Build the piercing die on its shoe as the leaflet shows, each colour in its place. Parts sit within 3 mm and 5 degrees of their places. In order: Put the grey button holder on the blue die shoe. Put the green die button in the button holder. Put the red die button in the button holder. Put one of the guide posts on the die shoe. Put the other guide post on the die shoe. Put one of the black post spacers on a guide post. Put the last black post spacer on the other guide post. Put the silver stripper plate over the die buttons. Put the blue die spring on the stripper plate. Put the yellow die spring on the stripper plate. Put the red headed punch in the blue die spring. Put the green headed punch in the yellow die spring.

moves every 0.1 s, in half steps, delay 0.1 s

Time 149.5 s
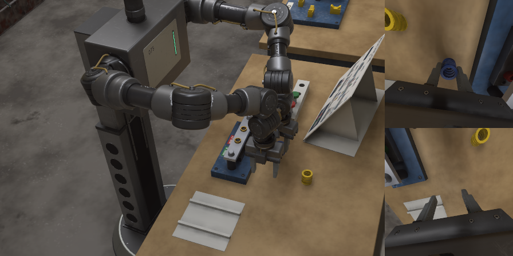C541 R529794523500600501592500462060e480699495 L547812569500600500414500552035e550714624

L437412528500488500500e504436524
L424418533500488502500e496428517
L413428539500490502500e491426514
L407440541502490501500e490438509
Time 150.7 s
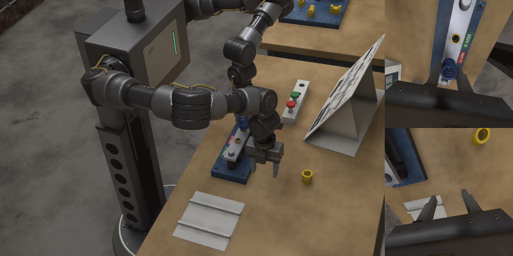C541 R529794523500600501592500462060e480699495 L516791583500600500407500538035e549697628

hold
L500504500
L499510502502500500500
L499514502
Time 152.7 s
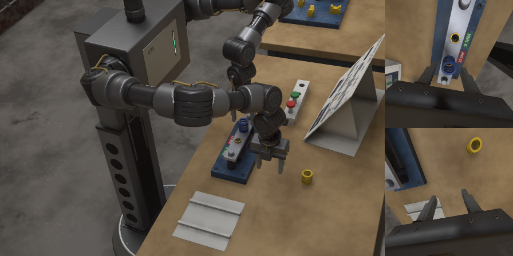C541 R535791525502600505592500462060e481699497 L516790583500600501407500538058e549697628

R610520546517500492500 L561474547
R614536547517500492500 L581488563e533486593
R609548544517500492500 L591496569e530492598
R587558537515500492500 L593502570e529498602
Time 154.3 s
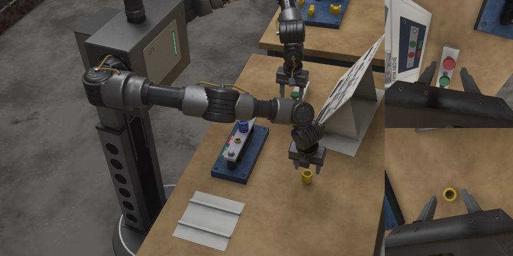C541 R567809538509597524592500462060e498722525 L564799619500600500407500538058e560702674

hold
hold
R500522500 L500500498
R502544501
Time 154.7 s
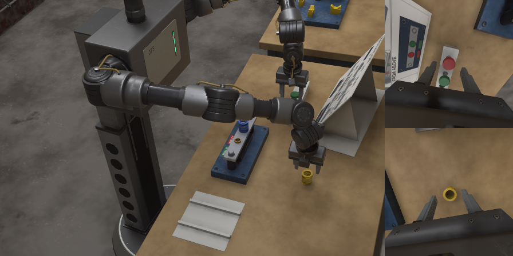C541 R567809538510597524592500462060e498722525 L563799620500600500407500538058e560702674

R500556502
R502546501
R500528502
R500512500500500498500
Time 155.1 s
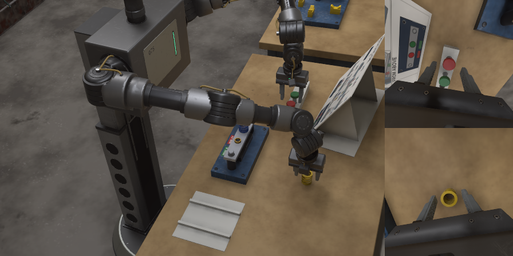C541 R567818538509597524593501462060e499729529 L564799619500600500407500538058e560702674

hold
hold
hold
R500500500500500500460
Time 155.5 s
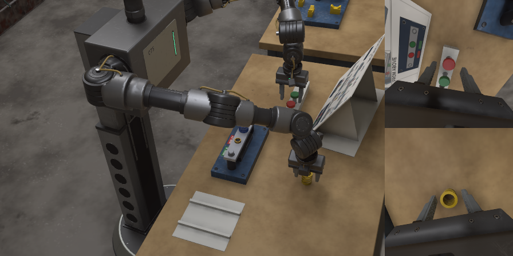C541 R567819538510597524592500462060e498730529 L563799619500600500407500538058e560702674

R500500500500500500460
R500500500500500500460
hold
R500498500500500500460
R500498500500500500464
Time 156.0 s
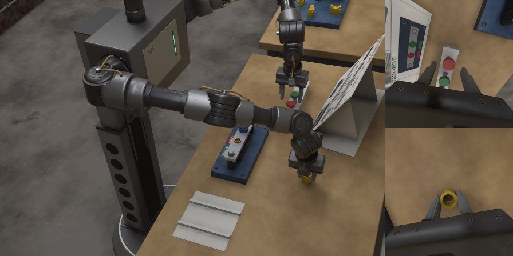C541 R567819538510597524592500462036e499730529 L563799619500600500407500538058e560702674

hold
hold
R498490500
R498476500
R491456504
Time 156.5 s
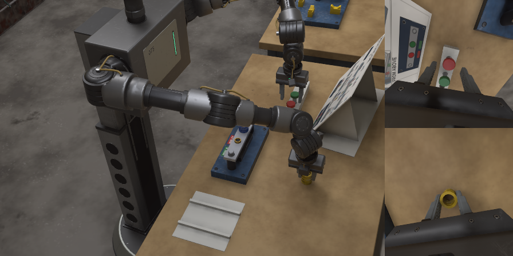C541 R567818538510597524592500462035e498730529 L563799619500600500407500538058e560702674

R478438511
R458424522
R436420534
R418424544
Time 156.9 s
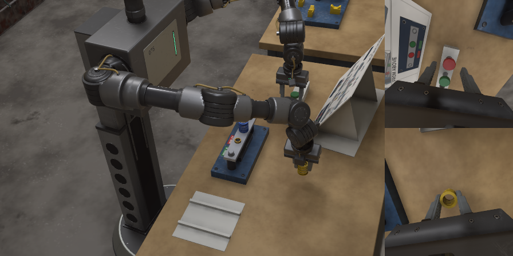C541 R562807541511597524592499462035e496720519 L564799619500600500407500538058e560702674

R407432549
R403444552
R400452555
R397458558
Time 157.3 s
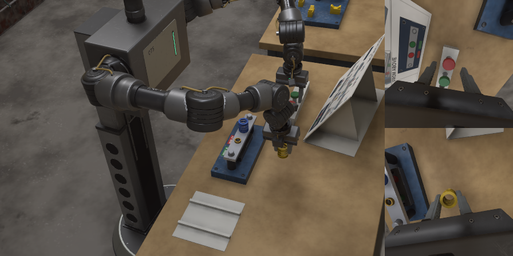C541 R545794550511597523592499462035e488709504 L563799619500600500407500538058e560702674

R395464558
R394472556
R393478559
R400488555
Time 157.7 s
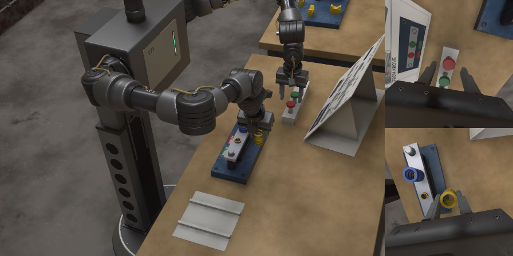C541 R526788561511597524592499462035e483705497 L563799619500600500407500538058e560702674

R413502548
R438518533
R465530519
R489528507
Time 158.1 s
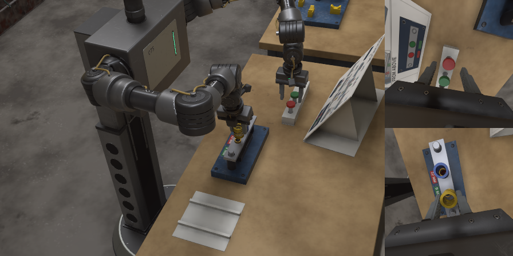C541 R511788569511597524592499462035e482705497 L563799619500600500407500538058e560702674

hold
hold
hold
hold
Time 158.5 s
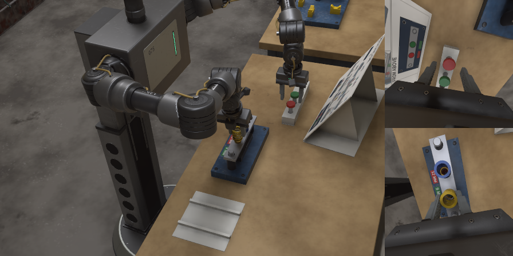C541 R510791569510597524593500462035e483708497 L564799619500600500407500538058e560702674

R500506500 L500514500
R500512500e503504505 L500528500
R500516500e503504503 L499534502
R500514500 L500528502
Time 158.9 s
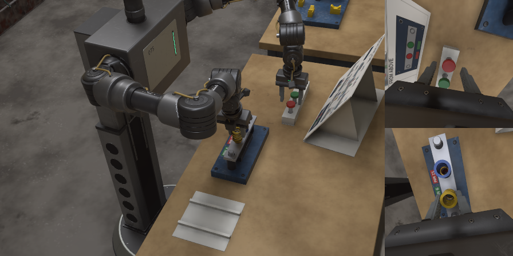C541 R510793569510597524593500462035e483708497 L563802619500600500407500538058e560704673

R498514499
R498514500 L500506500
hold
R500504500
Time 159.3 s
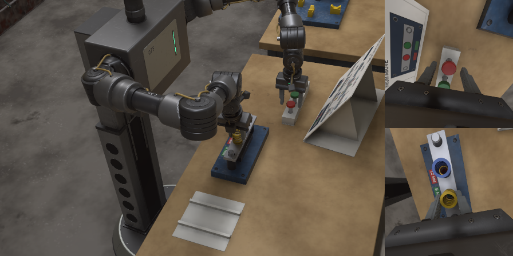C541 R510795569510597524592500462035e484710498 L563805620500600500407500538058e561706673

hold
hold
hold
R500502500498500500515 L500500498500500500460
L500500498500500500460
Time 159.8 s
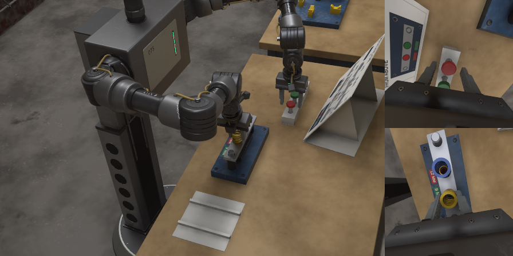C541 R510795569510597524593500462035e483710497 L563805620500600500407500538058e561706673

L500500500500500500460
L500498500500500500460
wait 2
R500496500 L500496500
R500484500 L500484500
